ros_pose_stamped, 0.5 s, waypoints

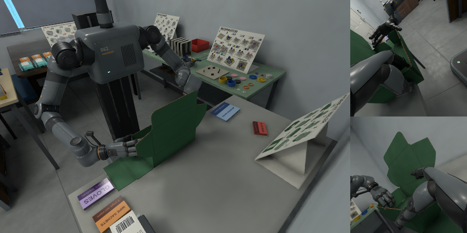R 451 -138 889, -11 98 -15, 93 16 32, 96, tips 13 -12 122, 31 124 114, 6 129 119, -22 142 100. L 444 95 838, 0 0 -100, -3 100 0, 22, tips 17 -31 122, 25 -68 124, 6 -70 124, -15 -69 120. Base. Camera 1012 -361 1458, -62 48 -62, 64 77 -4
right_pose: {position: {x: 0.4515, y: -0.1379, z: 0.8887}, orientation: {x: -0.406, y: -0.642, z: -0.506, w: 0.409}}
right_gripper: {position: 0.0960}
right_thumb: {thumb_x: 0.0128, thumb_y: -0.0118, thumb_z: 0.1218}
right_index: {index_x: 0.0310, index_y: 0.1240, index_z: 0.1142}
right_middle: {middle_x: 0.0056, middle_y: 0.1290, middle_z: 0.1191}
right_ring: {ring_x: -0.0216, ring_y: 0.1421, ring_z: 0.1001}
left_pose: {position: {x: 0.4439, y: 0.0952, z: 0.8381}, orientation: {x: 0.017, y: -1.000, z: -0.001, w: 0.001}}
left_gripper: {position: 0.0219}
left_thumb: {thumb_x: 0.0173, thumb_y: -0.0309, thumb_z: 0.1221}
left_index: {index_x: 0.0255, index_y: -0.0684, index_z: 0.1238}
left_middle: {middle_x: 0.0056, middle_y: -0.0701, middle_z: 0.1239}
left_ring: {ring_x: -0.0146, ring_y: -0.0693, ring_z: 0.1205}
base: {forward: 0.0000, left: 0.0000, turn_left: 0.000}

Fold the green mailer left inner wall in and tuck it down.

right_pose: {position: {x: 0.4516, y: -0.1380, z: 0.8882}, orientation: {x: -0.407, y: -0.641, z: -0.506, w: 0.410}}
right_thumb: {thumb_x: 0.0129, thumb_y: -0.0137, thumb_z: 0.1206}
right_index: {index_x: 0.0309, index_y: 0.1252, index_z: 0.1137}
right_ring: {ring_x: -0.0215, ring_y: 0.1418, ring_z: 0.1006}
left_pose: {position: {x: 0.4443, y: 0.0982, z: 0.8331}, orientation: {x: 0.017, y: -1.000, z: -0.001, w: 0.002}}
left_gripper: {position: 0.0013}
left_thumb: {thumb_x: 0.0175, thumb_y: -0.0437, thumb_z: 0.1183}
left_index: {index_x: 0.0251, index_y: -0.0578, index_z: 0.1217}
left_middle: {middle_x: 0.0056, middle_y: -0.0632, middle_z: 0.1231}
left_ring: {ring_x: -0.0145, ring_y: -0.0664, ring_z: 0.1205}
